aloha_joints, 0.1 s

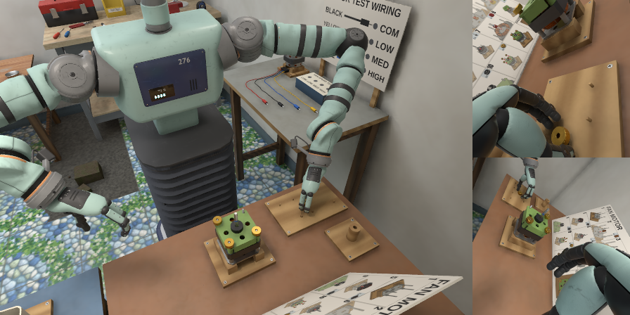R joints 42 86 -27 121 122 -70 3, 423 -252 212, 0 0 -100, 51 86 0, 65, tips 12 1 104, 20 78 105, 5 79 105. L joints 60 79 -82 118 63 -30 33, 431 231 25, 0 0 -100, -71 71 0, 31, tips 13 -18 105, 20 -61 106, 6 -61 105. Torso joints 245. Base. Camera 833 -146 664, -69 30 -66, 43 90 -5
[1.040, 1.375, -1.432, 2.058, 1.094, -0.532, 0.568, 0.38, 0.013, -0.018, 0.105, 0.020, -0.061, 0.106, 0.006, -0.061, 0.105, 0.728, 1.498, -0.467, 2.115, 2.123, -1.224, 0.047, 0.80, 0.012, 0.001, 0.104, 0.020, 0.078, 0.105, 0.005, 0.079, 0.105, 0.245, 0.000, 0.000, 0.000]

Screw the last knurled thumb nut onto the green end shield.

[1.039, 1.381, -1.434, 2.060, 1.096, -0.527, 0.562, 0.24, 0.013, -0.024, 0.105, 0.020, -0.056, 0.106, 0.006, -0.056, 0.105, 0.728, 1.498, -0.467, 2.116, 2.123, -1.224, 0.047, 0.80, 0.012, 0.001, 0.104, 0.020, 0.079, 0.105, 0.005, 0.078, 0.105, 0.245, 0.000, 0.000, 0.000]
